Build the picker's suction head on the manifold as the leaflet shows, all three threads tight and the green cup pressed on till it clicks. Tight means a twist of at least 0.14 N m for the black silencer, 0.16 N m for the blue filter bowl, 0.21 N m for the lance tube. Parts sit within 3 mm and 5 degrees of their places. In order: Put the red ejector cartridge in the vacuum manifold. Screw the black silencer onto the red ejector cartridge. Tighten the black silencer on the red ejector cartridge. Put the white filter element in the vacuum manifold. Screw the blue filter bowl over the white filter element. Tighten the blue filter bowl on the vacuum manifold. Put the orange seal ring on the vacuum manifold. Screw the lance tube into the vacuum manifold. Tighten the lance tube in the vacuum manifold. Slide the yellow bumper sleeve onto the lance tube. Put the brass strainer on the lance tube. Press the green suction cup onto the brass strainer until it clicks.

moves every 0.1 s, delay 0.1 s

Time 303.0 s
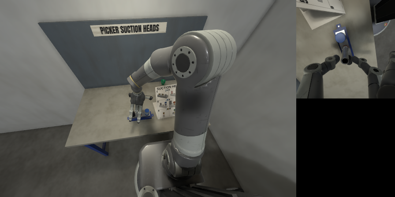C551 R484663360500600500479500402034t500470676i530624657m500528678r470624657e529527302 E493552

Rt500501501m500498500
Rt500509501m500489500
Rt500512500m500487500
Rt500503499m500497499
Rt500507497i500497502m500490496r500497503
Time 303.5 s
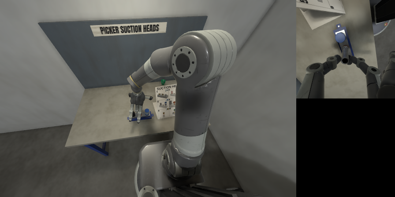C551 R484663360500600501478500402021t500476677i530624657m500520679r470624657e529527302 E493552

Rt500515493i500493506m500477489r500493506
Rt500523490i500492506m500467483
R500499500500511500500i500492506m500469484r500492506
R500499500500525500500t500523490i500492506m500468484r500492506
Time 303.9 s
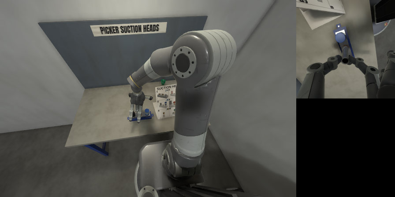C551 R484663360500600500478500402017t500477675i530618662m500518677r470619662e529527302 E493552

R500499500500537500500i500492505r500492506
R500499500500546500500i500492505r500492505
R500499500500550500500i500492505r500492505
R500499500500551500500i500492505r500492505
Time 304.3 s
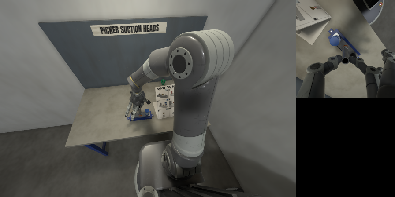C551 R484663360500600500439500421017t500478675i530610668m500518677r470611668e527527301 E493552

R499499501500551500500i500492505r500492505
R499499501500551501500i500492504
R500499500500550501500
R500499500499550500500
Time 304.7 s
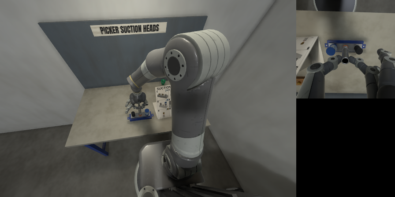C551 R484663361500600500400500497016t500478675i530599674m500518677r470601674e524527300 E493552

R499499500499551500500i500497501
R499499500500551500500
R499499500500551500500
R500499500500550500500
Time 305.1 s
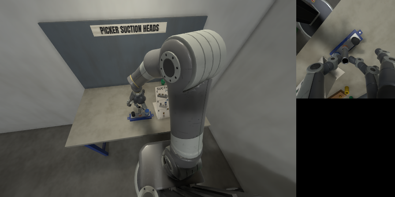C551 R484663361500600500428500569017t500478675i530595676m500518677r470599675e522527299 E493552

R500499500500550500500
R500499500500551500500
R499499500500551500500
R499499500500551500500
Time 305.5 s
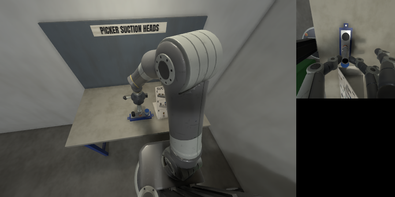C551 R484663361500600500498500600017t500478675i530594676m500518677r470599675e519527298 E493552

R500499500500551500500
R500499499500551500500
R500499499500551500500
R500499500500550500500
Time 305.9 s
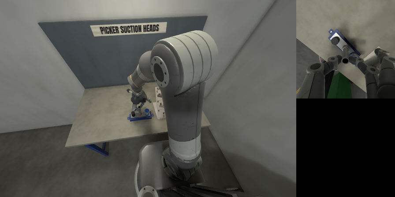C551 R484663361500600500569500572016t500478675i530594676m500518677r470599675e517527296 E493552

R500499500500551501500
R500499499500551500500
R500499499500551500500
R500499500500550500500
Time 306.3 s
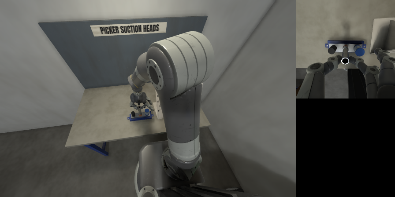C551 R484663360500600500600500501016t500478675i530594676m500518677r470599675e515527295 E493552

R500499500500545500500
R500499500500536500500
R500499500500524500500
R501499500501511500500
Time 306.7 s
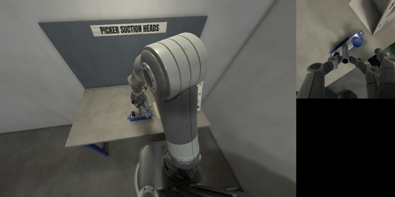C551 R484663360500600500579500438016t500478675i530594676m500518677r470599675e512527293 E493552

hold
hold
hold
hold
Rt500512496m500483494
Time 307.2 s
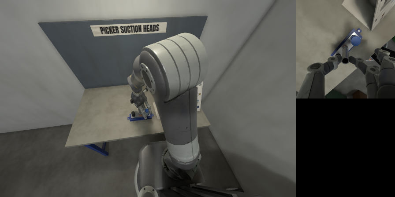C551 R484663360500600500572500431017t500478675i530594676m500518677r470599675e512527293 E493552

Rt500501500m500499500
Rt500498500m500501500
Rt500497500m500502500
Rt500497499m500503499
Rt500495500i500509496m500507500r500507496
Rt500495500i500519490m500507500r500514491
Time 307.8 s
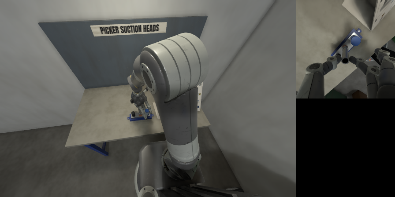C551 R484663360500600501572501431023t500474675i530594676m500521677r470599675e512527293 E493552

Ri500520489m500505501r500519487
Ri500516489r500517488
Ri500512491r500512491
R500500500500492500500i500509492m500501500r500507494
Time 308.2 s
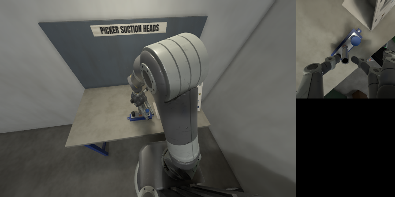C551 R484663360500600501572501431033t500470675i530613666m500527678r470615665e512527293 E493552

R500500500500478500500
R500500500500465500500i500502498
R500500500500455500500i500503497r500503497
R500500501500451500500i500503497
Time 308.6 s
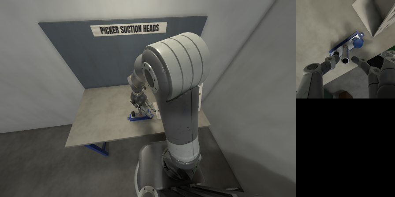C551 R484663360500600500590500457035t500470676i530620661m500528678r470622660e513527294 E493552

R500499501500450500500i500505496r500504496
R500499501500449500500
R500500500500449500500i500505496r500504496
R500500500500449500500i500504496r500503497
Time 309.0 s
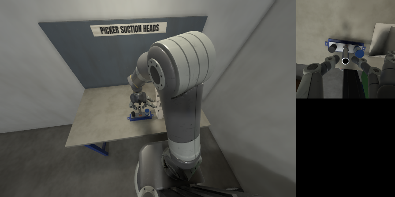C551 R484663361500600500595500532035t500470676i530621660m500528678r470622660e516527295 E493552

R500500501500449500500i500502498
R499500501500449500500
R499500500500450500500
R499500500500450500500
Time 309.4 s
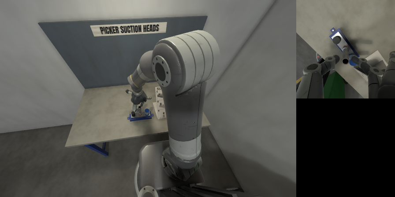C551 R484663361500600500543500590035t500470675i530625657m500528678r470621660e518527297 E493552

R500499500500449500500r500503497
R500499500500449500500
R500500500500450500500
R500500500500450500500r500503497
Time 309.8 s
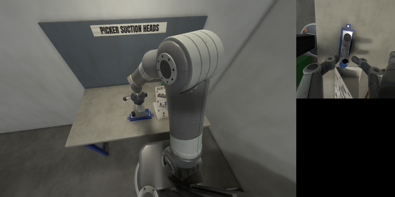C551 R484663361500600500467500594035t500470676i530625657m500528678r470620661e521527298 E493552

R499500499500450500500
R500500499500449500500
R500500499500449500500r500503497
R500500500500450500500
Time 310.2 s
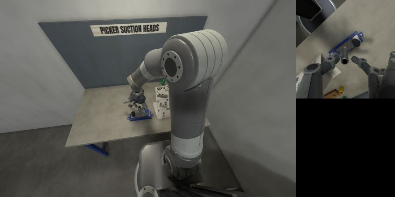C551 R483663361500600500410500543035t500470675i530625657m500528678r470619662e523527300 E493552

R500500500500450500500r500503497
R500500499501449500500r500503497
R501500499501449500500r500503497e503500500
R501500499500450500500
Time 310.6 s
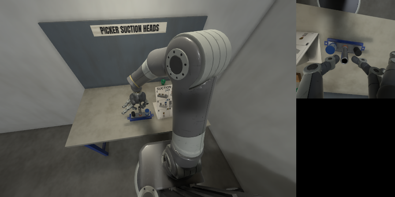C551 R483663360499600500406500466035t500470675i530625657m500528678r470617664e526527301 E493552

R500500500500450499500r500505496
R501500500500453499500r500506495
R501500500500462500500
R500500500500474500500r500505496
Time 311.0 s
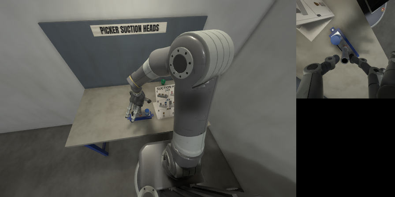C551 R484663360500600500455500411035t500470675i530625657m500528678r470618663e528527302 E493552

R500500500500487500500r500505496
Rr500505496
Rr500504496
hold
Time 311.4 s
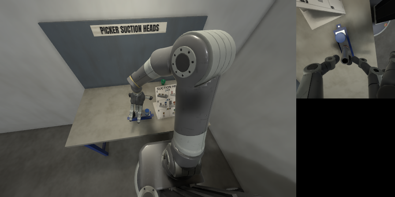C551 R484663360500600500479500402035t500470675i530625657m500528678r470621660e529527303 E493552

Rt500506500m500494500
Rt500511500m500488500
Rt500511500m500488500
Rt500501500m500498499
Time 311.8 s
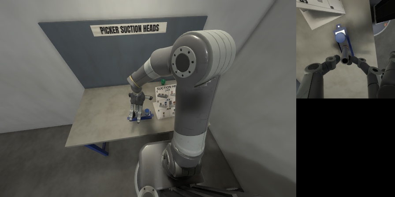C551 R484663360500600500478500402026t500474676i530625657m500523678r470620661e529527303 E493552

Rt500505497i500496503m500491495r500502498
Rt500514493i500493506m500478489r500499501
Rt500522490i500493506m500469484r500495504
Ri500492506m500471486r500493505
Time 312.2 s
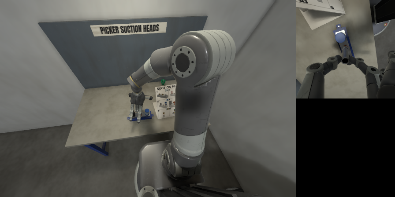C551 R484663360500600500478500402017t500477675i530620661m500518676r470618663e529527303 E493552

R500499499500505500500t500522491i500492506m500470485r500493505
R500499500500519500500i500492506m500470486r500493505
R499499500500533500500i500492505r500492505
R499499500500543500500i500492505
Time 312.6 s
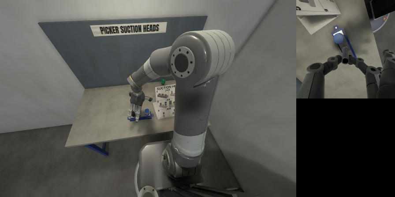C551 R484663360500600500459500409016t500478674i530611668m500518676r470610669e528527303 E493552

R500499500500548500500i500492505r500495503
R500499500500551500500i500492505r500495503
R499499501500551500500
R499499501500551500500
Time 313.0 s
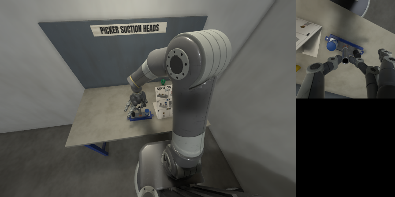C551 R484663360500600500408500461016t500478675i530601674m500518676r470603673e526527301 E493552

R499499500500551500500
R499499500500551500500
R500499500500550500500
R500500500500550500500
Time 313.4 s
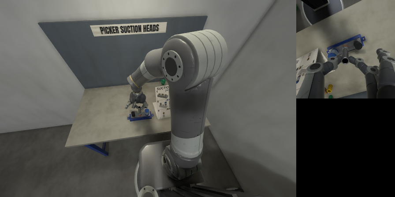C551 R484663361500600500407500538016t500478675i530599675m500517676r470601674e523527300 E493552

R500499500500551500500
R499499500500551500500
R499499500500551500500
R500499500500551500500
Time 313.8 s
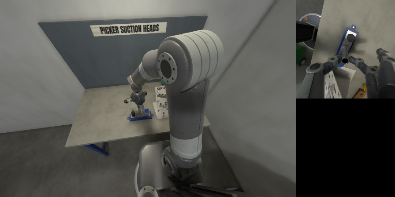C551 R484664361500600500461500592016t500478675i530599675m500518676r470601674e521527299 E493552

R500500499500550500500
R500499499500550500500
R500499500500551500500
R499499500500551500500
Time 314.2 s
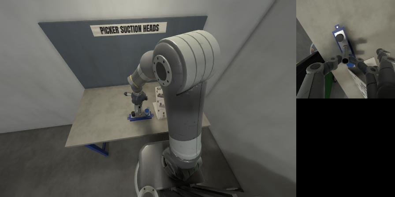C551 R484664361500600500538500593016t500478675i530599675m500518677r470601674e519527297 E493552

R500499499500551501500
R500499499500551501500
R500499499500550500500
R500499500500550500500
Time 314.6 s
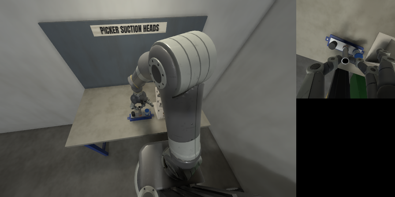C551 R484664361500600500592500538016t500478675i530599675m500518677r470601674e516527296 E493552

R500499500500551500500
R500499499500551500500
R500499499500549500500
R501499499500541501500
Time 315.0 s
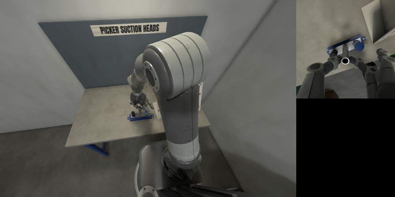C551 R484664360500600500596500471016t500478675i530599675m500518677r470601674e514527294 E493552

R501499500500529501500
R501499500500515500500
hold
hold
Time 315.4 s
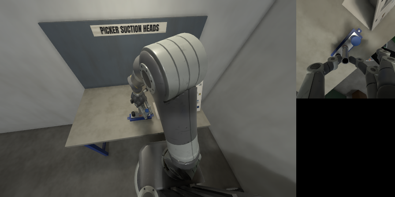C551 R484664360500600500572500431016t500478675i530599675m500518677r470601674e512527293 E493552

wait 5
Rt500515494m500478491
Rt500504499m500493498
Rt500499500m500501500
Rt500498500m500502500
R500499500t500497500m500503500
Rt500496500i500502499m500505500r500502499
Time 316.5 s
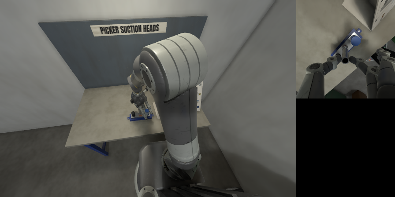C551 R484663360500600500573500431021t500475675i530599675m500520677r470601674e512527293 E493552

Rt500494500i500513492m500506500r500512492
Rt500496500i500519488m500506500r500514491
Ri500518487m500504501r500513491
Rr500513490
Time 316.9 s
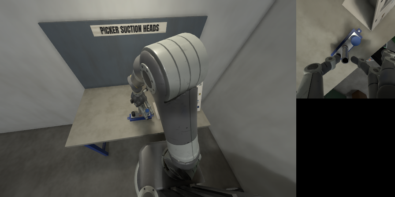C551 R484663360500600500573500431033t500470675i530614666m500526677r470613667e512527293 E493552

R500500500500497500500i500505496r500510492
R500500500500484500500i500510491r500507494
R501500500500470500500i500509492
R501500500500459500500i500505496r500501499
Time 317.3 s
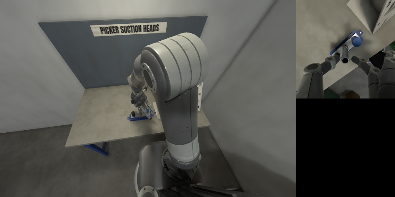C551 R484663360500600500584500445034t500470675i530621661m500528678r470623658e513527293 E493552

R500500500500452500500i500505496r500502498
R500500501500450500500i500503497r500503497
R500500501500449500500
R500500501500449500500
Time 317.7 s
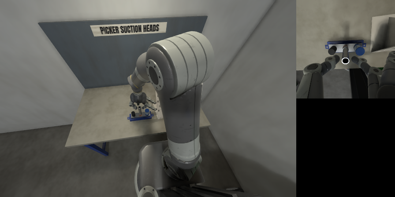C551 R484663361500600500599500515034t500470675i530623658m500528678r470622659e515527295 E493552

R500499501500450500500i500503497
R500499501500449500500
R500500500500449500500
R500500500500450500500i500504496
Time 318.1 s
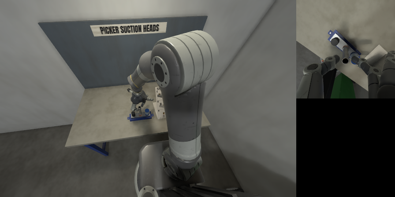C551 R484663361500600500566500575034t500470675i530622660m500528678r470622659e518527296 E493552

R499500500500450500500
R499500500500449500500
R500500500500449500500i500503497
R500500500500450500500
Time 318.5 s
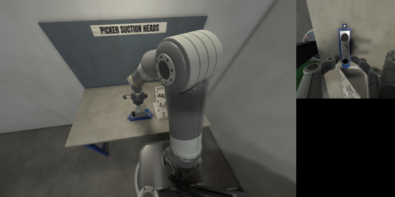C551 R484663361500600500484500599034t500470675i530622660m500528678r470622659e520527298 E493552

R500500500500450500500i500503497
R499500500500449500500
R500500500500449500500
R500500499500450500500i500503497
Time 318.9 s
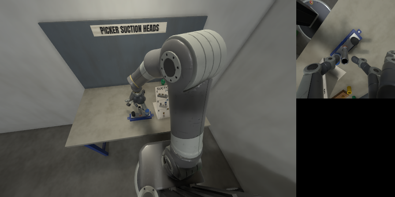C551 R483663361500600500419500558034t500470675i530621660m500528678r470622659e522527299 E493552

R500500499500450500500
R500500499500449500500
R500500499500449500500i500503497e502500501
R501500500501450500500
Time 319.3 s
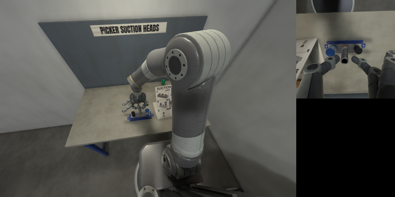C551 R483663360499600500401499483034t500470675i530620661m500528678r470622659e525527301 E493552

R500499499501450500500i500503497
R501500499500449499500i500503497
R501500500500450499500i500503497
R500500500500458500500i500503497
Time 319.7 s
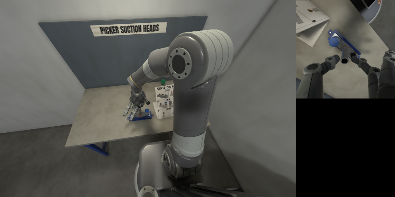C551 R484663360500600500442500418034t500470675i530618663m500528678r470622659e527527301 E493552

R500500500500469500500
R501500500500483500500
R500500500500494500500
Ri500506495
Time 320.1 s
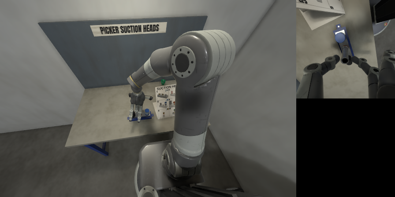C551 R484663360500600500479500402034t500470675i530616665m500528678r470622659e529527303 E493552

hold
hold
Ri500505496
Ri500505496
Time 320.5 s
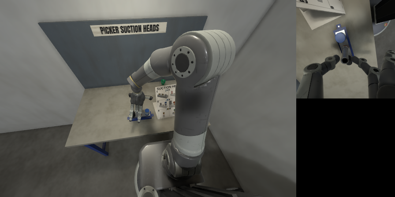C551 R484663360500600500479500402034t500470675i530618663m500528678r470622659e529527303 E493552

R500500500i500505496
Ri500504496
hold
Ri500503497
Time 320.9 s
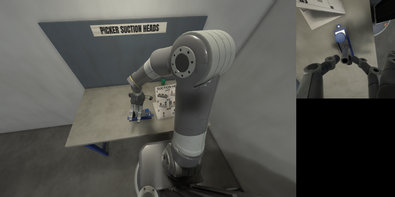C551 R484663360500600500478500402034t500470675i530622659m500528678r470622659e529527303 E493552

hold
Rt500506501i500503497m500492500r500503497
Rt500511501i500503497m500488500
Rt500511500m500488500
Rt500502499i500503497m500496499r500503498
